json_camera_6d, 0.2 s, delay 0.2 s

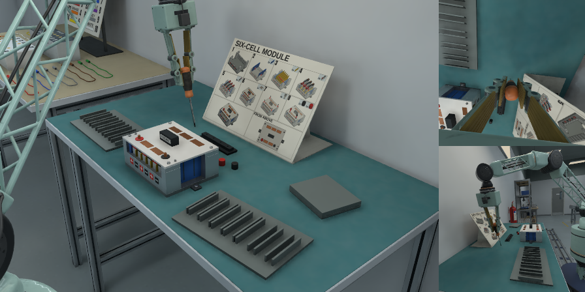R -118 -229 1534, 12 94 32, 77 -29 56, 29. Camera 668, 0 -89 -46
{"arm": {"position": [-0.118, -0.229, 1.534], "rotation": [-0.624, -0.178, 0.761, 0.772, -0.294, 0.564], "gripper": 0.029}}

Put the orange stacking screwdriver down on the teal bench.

{"arm": {"position": [-0.146, -0.224, 1.573], "rotation": [-0.633, -0.271, 0.725, 0.772, -0.290, 0.565], "gripper": 0.014}}
